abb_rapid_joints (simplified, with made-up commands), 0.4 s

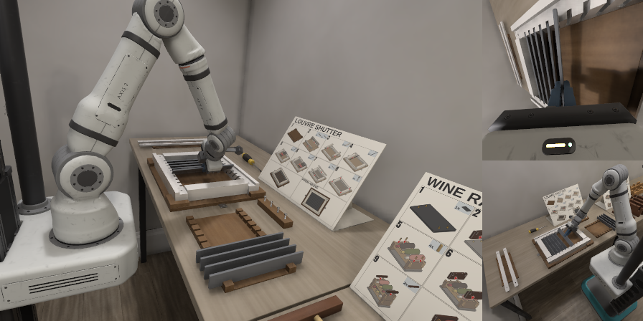R joints -13 22 131 76 45 -54, 439 244 67, 2 71 -71, 3 -71 -71, 5. Torso joints 429. Base. Camera 126 -706 445, 41 85 -32, 91 -41 9
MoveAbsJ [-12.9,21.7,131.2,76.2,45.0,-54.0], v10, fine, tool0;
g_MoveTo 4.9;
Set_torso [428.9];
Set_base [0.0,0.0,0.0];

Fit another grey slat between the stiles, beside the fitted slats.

MoveAbsJ [-13.0,22.5,130.8,76.0,45.6,-54.1], v10, fine, tool0;
g_MoveTo 0.0;
Set_base [0.1,0.0,0.0];
